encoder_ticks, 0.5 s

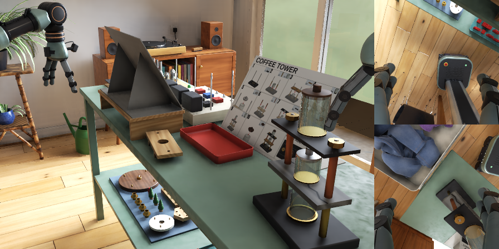R joints -17 83 52 95 -72 -146, 300 -775 315, 0 0 -100, -28 96 0, 126, tips 0 -75 146, 12 74 147, -12 74 147. L joints -4 1 110 0 -106 90, 390 238 194, 0 0 -100, 0 -100 0, 126, tips 0 75 145, 12 -74 147, -12 -74 147. Torso joints 941. Base. Camera -308 -890 525, 72 59 -36, 63 -77 0
1856,2992,2637,3130,1223,384,126,0,-75,146,12,74,147,-12,74,147,2003,2054,3304,2053,837,3074,126,0,75,145,12,-74,147,-12,-74,147,941,0,0,2048

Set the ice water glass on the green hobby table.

1982,2919,2719,2976,1157,279,126,0,-75,146,12,74,147,-12,74,147,2003,2054,3304,2054,837,3074,126,0,75,145,12,-74,147,-12,-74,147,941,0,0,2048
